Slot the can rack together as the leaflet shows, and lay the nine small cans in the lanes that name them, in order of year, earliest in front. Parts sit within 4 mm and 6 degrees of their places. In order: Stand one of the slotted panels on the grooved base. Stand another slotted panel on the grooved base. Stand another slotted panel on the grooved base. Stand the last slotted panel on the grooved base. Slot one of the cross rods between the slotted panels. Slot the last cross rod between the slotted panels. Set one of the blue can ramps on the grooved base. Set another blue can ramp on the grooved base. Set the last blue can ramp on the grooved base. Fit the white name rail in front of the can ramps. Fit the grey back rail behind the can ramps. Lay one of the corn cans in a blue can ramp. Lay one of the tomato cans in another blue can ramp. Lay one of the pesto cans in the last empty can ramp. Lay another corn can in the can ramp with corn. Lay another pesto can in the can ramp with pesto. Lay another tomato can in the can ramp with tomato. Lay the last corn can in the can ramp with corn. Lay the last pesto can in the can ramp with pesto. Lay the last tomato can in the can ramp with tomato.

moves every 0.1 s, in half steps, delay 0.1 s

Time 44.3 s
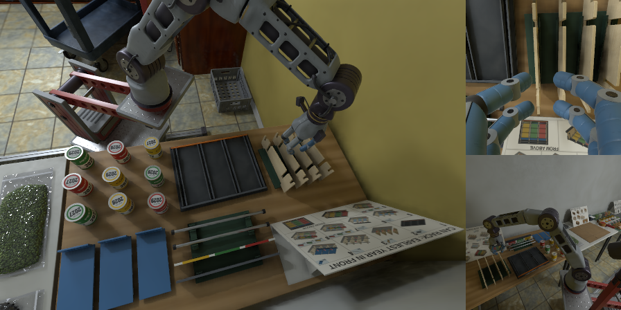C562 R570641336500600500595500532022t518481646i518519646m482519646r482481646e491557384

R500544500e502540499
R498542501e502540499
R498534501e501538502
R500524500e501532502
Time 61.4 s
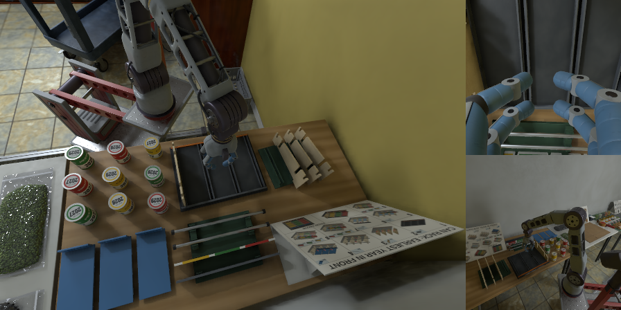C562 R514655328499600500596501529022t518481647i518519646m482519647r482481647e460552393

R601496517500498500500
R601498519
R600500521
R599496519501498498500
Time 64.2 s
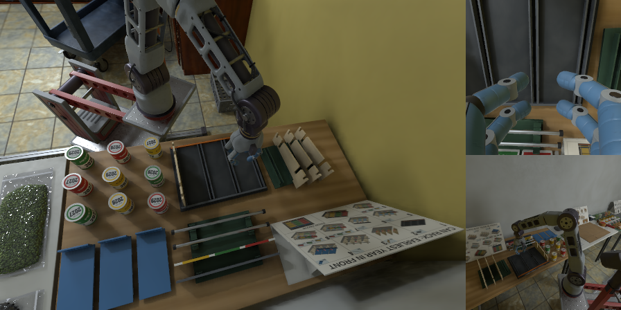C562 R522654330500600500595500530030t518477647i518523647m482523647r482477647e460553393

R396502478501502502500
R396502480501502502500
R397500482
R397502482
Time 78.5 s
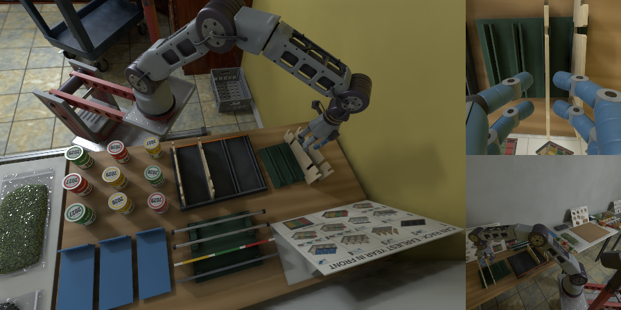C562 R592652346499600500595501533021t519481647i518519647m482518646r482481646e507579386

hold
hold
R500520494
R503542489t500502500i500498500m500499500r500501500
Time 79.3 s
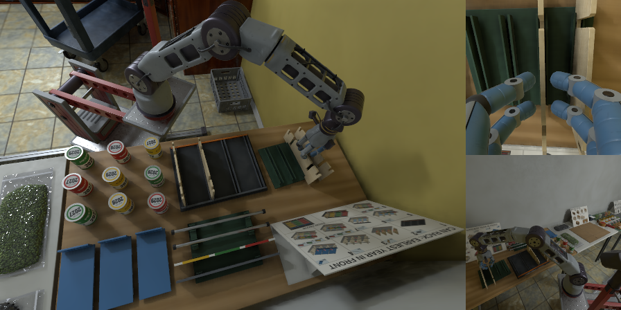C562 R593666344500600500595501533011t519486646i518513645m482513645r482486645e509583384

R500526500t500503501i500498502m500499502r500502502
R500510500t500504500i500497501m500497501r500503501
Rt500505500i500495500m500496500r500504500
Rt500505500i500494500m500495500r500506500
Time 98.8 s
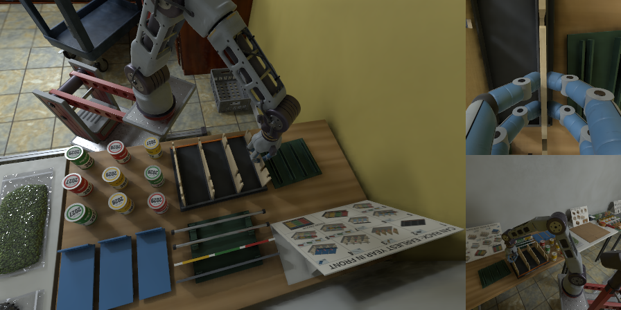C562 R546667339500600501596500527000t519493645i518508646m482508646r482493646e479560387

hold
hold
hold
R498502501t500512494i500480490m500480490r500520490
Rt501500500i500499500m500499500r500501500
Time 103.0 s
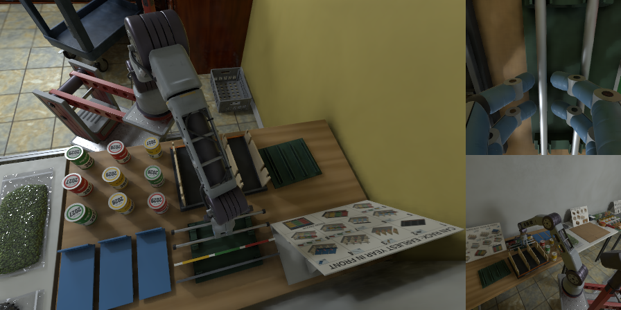C562 R512680282500600501523501403015t518484646i518515647m482516647r482484647e472574355

Rt500504500r500504500
Rt500503499i500495498m500495498r500505498
Rt500507497i500488495m500488495r500512495
Rt500511495i500482492m500483492r500517492
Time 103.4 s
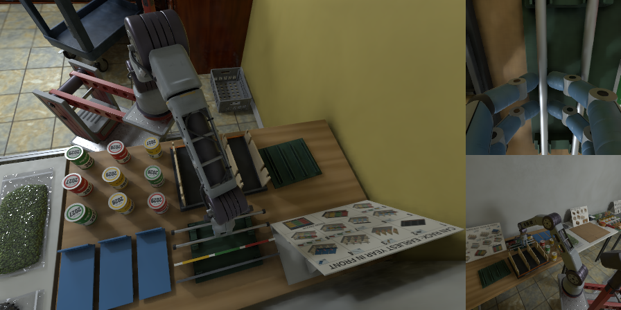C562 R512680282500600501523501403006t518489646i518511646m482511646r482489646e472574355

R500502500t500509496i500484493m500485493r500515493
Rt500509496r500515493
Ri500486493
R502500501i500486494
hold
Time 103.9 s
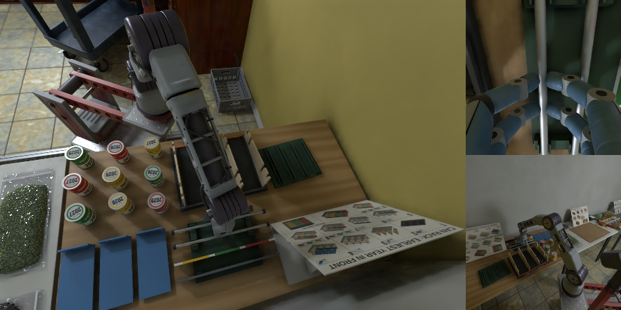C562 R512681282500600501523501403004t518489645i518509646m482509646r482489646e472574355

R501502502
hold
R500496500
R500478500
R500456500
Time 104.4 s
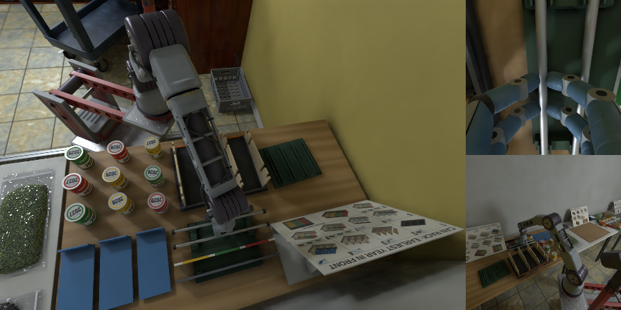C562 R512680282500600501523501403004t518489645i518510646m482510646r482489646e472574355

R500448500
R500454500
R500472500
hold
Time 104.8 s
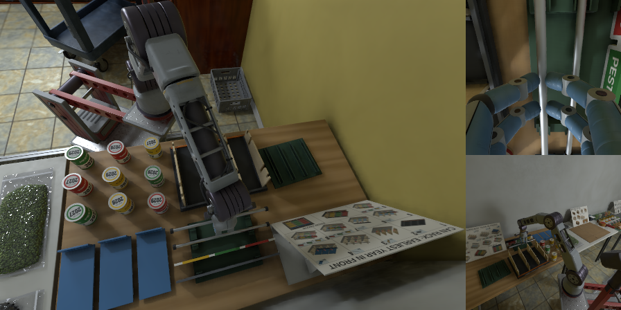C562 R512670282500600501523500403004t518489645i518509646m482510646r482489646e470571358

hold
R501470510
R502438520
R501412531500498500500
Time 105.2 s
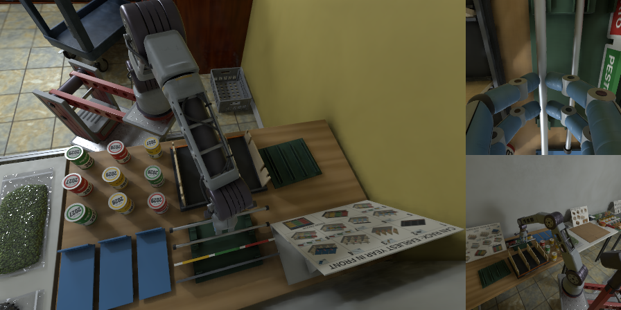C562 R512665284500600501523501403004t518489645i518509646m482510646r482489646e469568362

R499406540
R499416561
R497440582500498500500
R495470599
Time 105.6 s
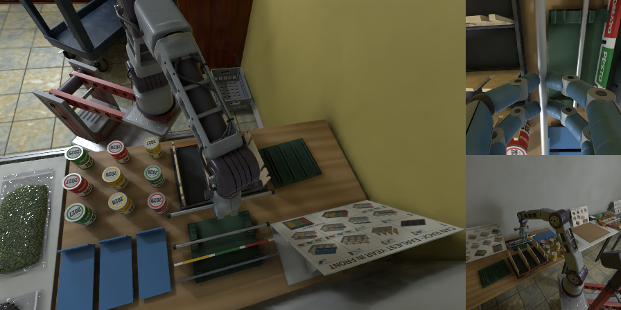C562 R512648295500600500524500403004t518489645i518509646m482510646r482489646e464560375

R491494607
R489516605
R486528602502498499500
R487542600
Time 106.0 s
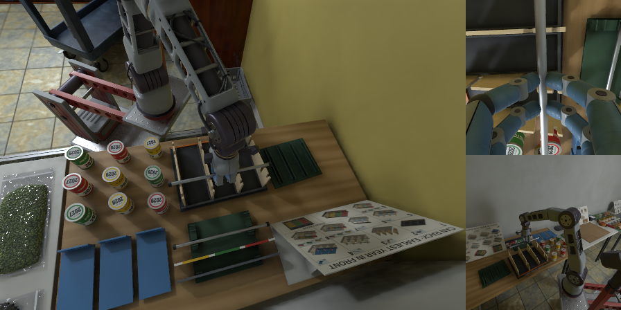C562 R510647317500600500525500403004t518489645i518509646m482510646r482489646e457552391

R489548597
R488552595
R487554593500498500500
R490548580
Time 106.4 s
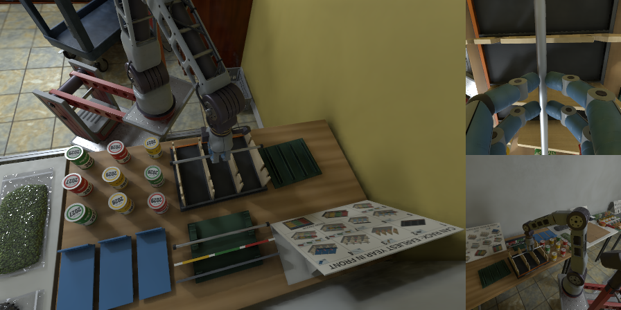C562 R507658338500600500526500403004t518489645i518509646m482510646r482489646e452549401

R493536560
R495520533
R499506511
hold
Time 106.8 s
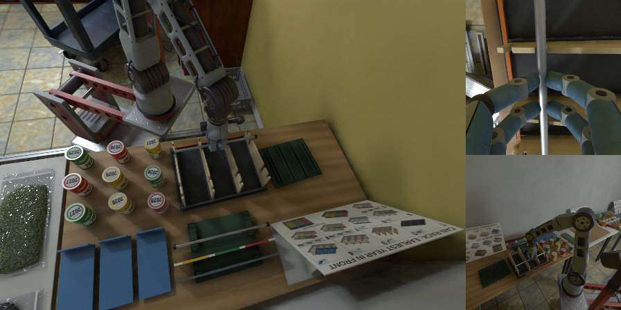C562 R506665349500600500527500404004t518489645i518509646m482510646r482489646e451549404

hold
R498504501
R498512499502500499500
R499520498
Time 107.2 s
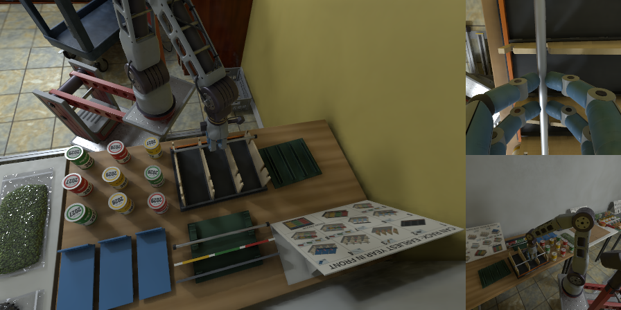C562 R506665349500600500527500404004t518489645i518509646m482510646r482489646e451549403

R499528498
R498542501
R500554500t500496503i500506503m500505503r500495503
R498562501m500506504
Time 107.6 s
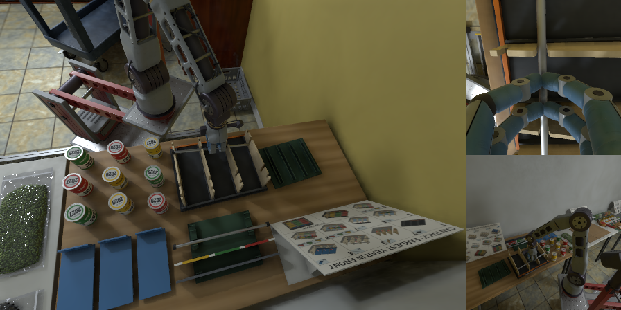C562 R506670349500600500527500404000t518493644i518505644m482507643r482493642e454550401

R498562499t500493502i500510502m500509503r500491507
R498532501t500493500i500509500m500509501r500492502
R500506500i500507500m500506500r500494500
Rt500496500i500504500
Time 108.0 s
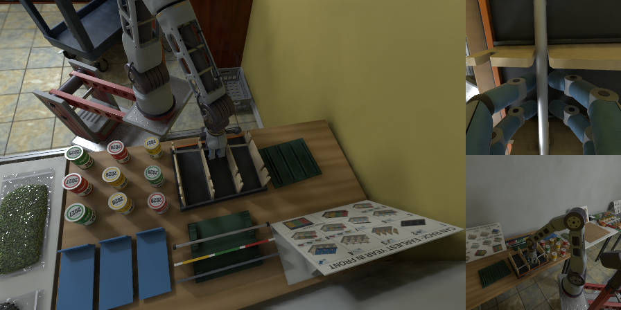C562 R506679349500600501527501404016t518484647i518516647m482517647r482483648e458551397

R500498500
R500496500
R500496500
hold
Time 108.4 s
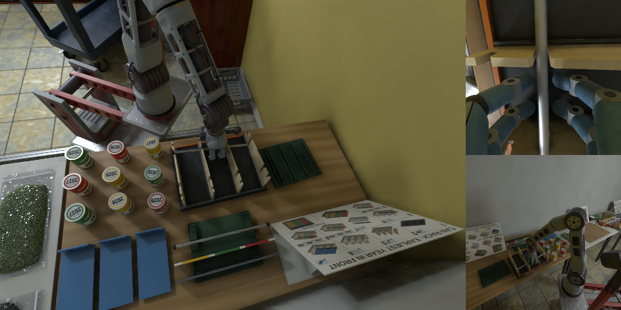C562 R506679349501600501527501404020t518482647i518518647m482518647r482482647e457551397

hold
hold
R504488501496500509500t500501500i500499500m500499500r500501500
R509476502495500518500
R511470501494500523500
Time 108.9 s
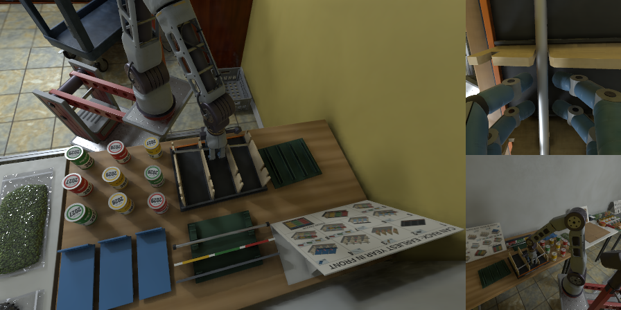C562 R506677349496600499527500404020t518482647i518518647m482518647r482482647e458551398

R506474500493500521500t500502500i500499500m500497500r500502500
R504486501t500505500i500495500m500494500r500505500
R502496499499500504500t500505500r500506500
Rt500505500i500495500
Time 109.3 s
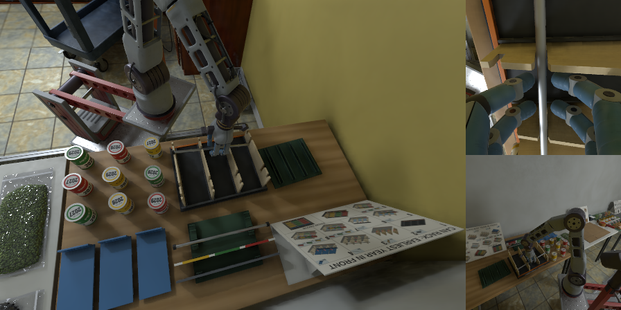C562 R507673349485599496527500404016t518484647i518516647m482515647r482484647e460551399

R500500500t500503499i500495499m500494498r500505498
Rt500508496i500489495m500487494r500512494
Rt500511495i500484493m500482492r500517492
Rt500509496i500487494m500485493r500514494
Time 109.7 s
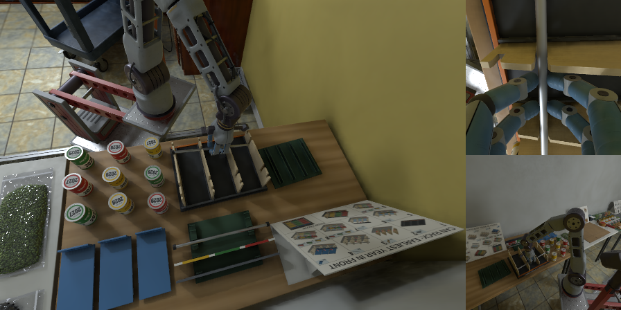C562 R507673349484599496527500404005t518489646i518511646m482510646r482489646e460551398

Rt500509496m500485493r500514494
hold
R500498500499500498500
R498484501502500491500
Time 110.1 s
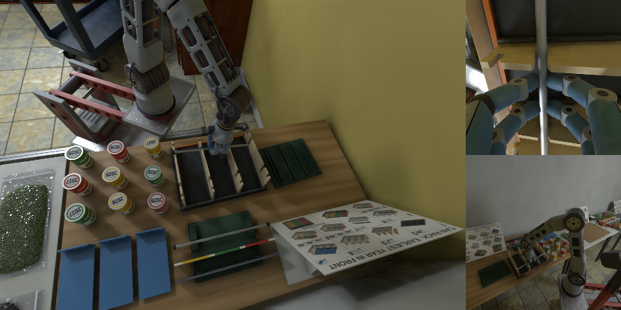C562 R507673349484599496527500404005t518489646i518510646m482510646r482489646e460551398

R496468499505500482500
R491462498507500479500
R489464499505500482500
R494478500503500489500
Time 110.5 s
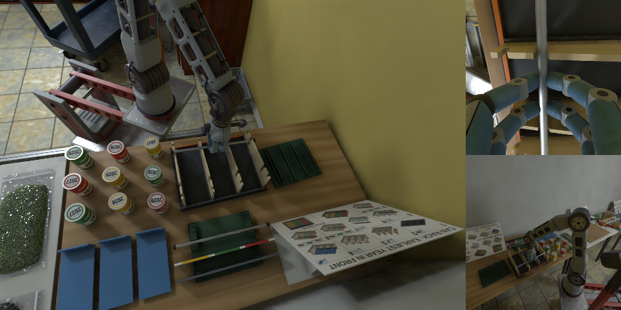C562 R506666349497600499527500404005t518489646i518510646m482510646r482489646e451549403

hold
hold
hold
hold
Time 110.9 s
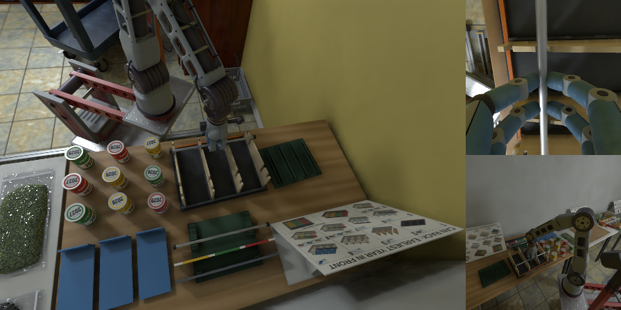C562 R506665349500600500527500404005t518489646i518510646m482510646r482489646e451549404

hold
hold
hold
hold
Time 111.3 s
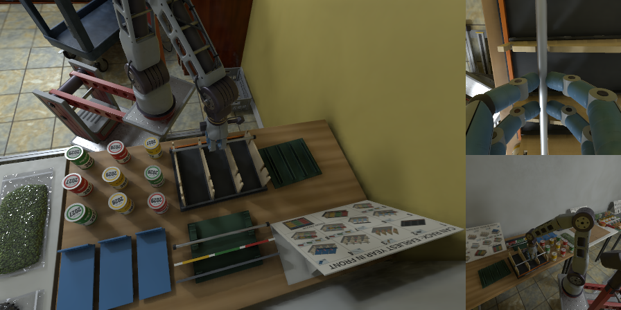C562 R506665349500600500527500404005t518489646i518510646m482510646r482489646e451549404

hold
R499506498501500498500
R497514497501498496500
R498520499501498496500
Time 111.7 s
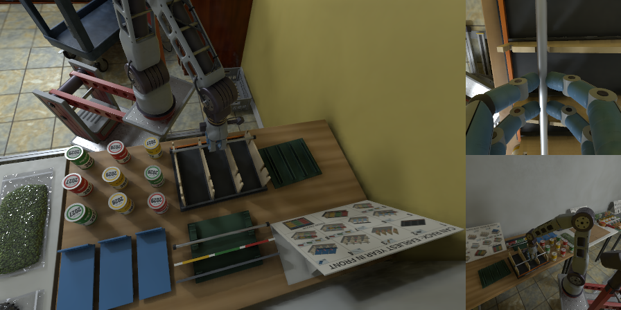C562 R505666348501600501527500404005t518489646i518510646m482510646r482489646e451549403

R498526501
R499544498
R497556497
R498550499
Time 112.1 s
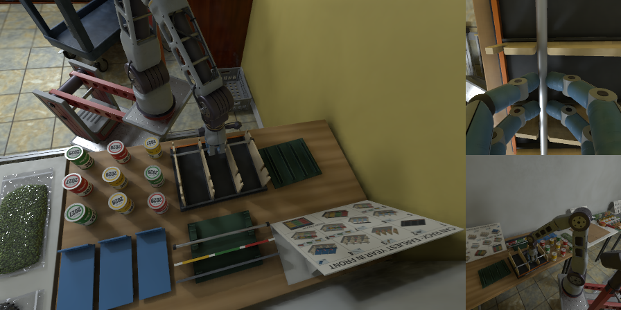C562 R505675348502600501528501404005t518489646i518510646m482510646r482489646e455550399

R500530500t500507497i500491496m500489495r500511496
R502516501t500502499i500497499m500496499r500504499
Rt500499500i500501500m500501500r500499500
hold
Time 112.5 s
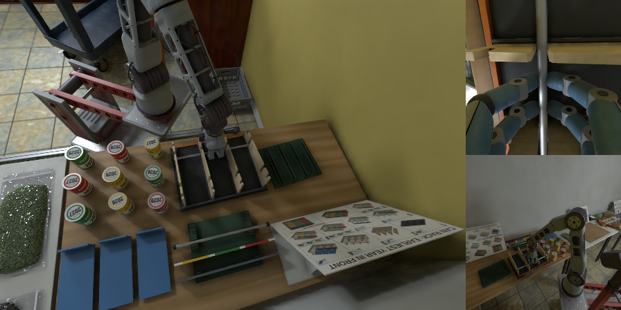C562 R505679348502600501528500404007t518488646i518511646m482511646r482488646e457551397

R501500502t500499500i500501500m500501500
R501498502t500499500i500501500m500501500r500499500
R502496501t500497500i500503500m500503500r500497500
Rt500496500i500504500m500504500r500496500
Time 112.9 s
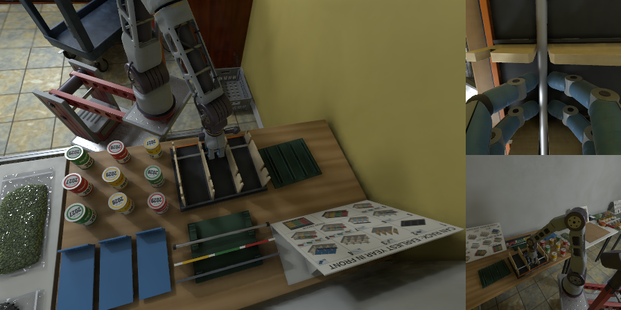C562 R505679348502600501528500404010t518487646i518513646m482512646r482486646e457551397

Rt500497500m500504500
Rt500498500i500503500m500504500
hold
R499496498t500498500i500503500m500503500r500498500
